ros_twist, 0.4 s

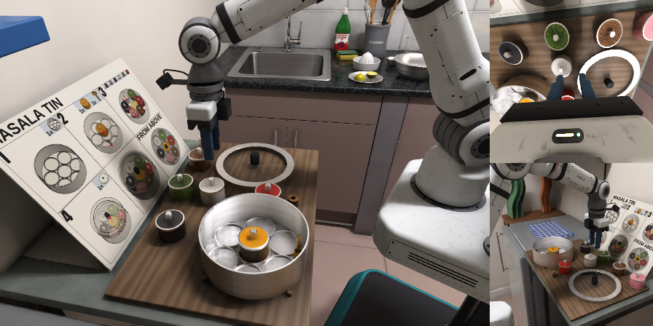R 492 367 128, -1 0 -100, 41 -91 -1, 31. Camera 72 793 490, 51 -65 -56, -80 -60 -3

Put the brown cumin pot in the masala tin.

twist: {linear: {x: 0.172, y: -0.092, z: -0.009}, angular: {x: 0.00, y: -0.01, z: 0.00}}
gripper: {position: 0.034}
